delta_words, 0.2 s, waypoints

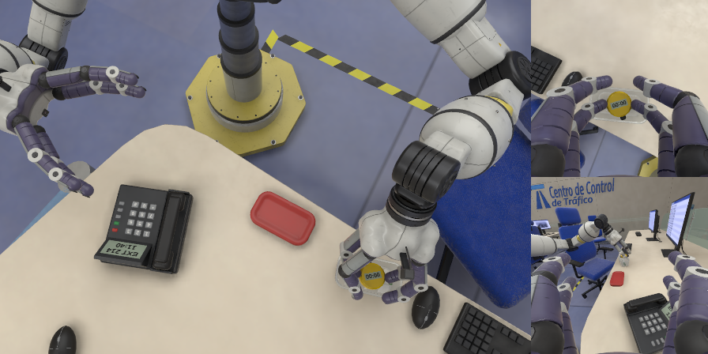R -324 720 305, 92 7 -38, -38 5 -92, 202, tips 29 -117 235, 29 116 235, -29 116 235, -29 -116 235. L 251 920 18, -8 84 -54, -99 0 14, 41, tips 29 40 232, 29 -27 231, -29 -40 234, -29 39 234. Camera 1031, 0 96 29, 100 0 0

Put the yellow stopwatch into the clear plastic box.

R right 0 L left 1 down 21 tipaway 0 close 1t500500500i500499500m500512498r500488497
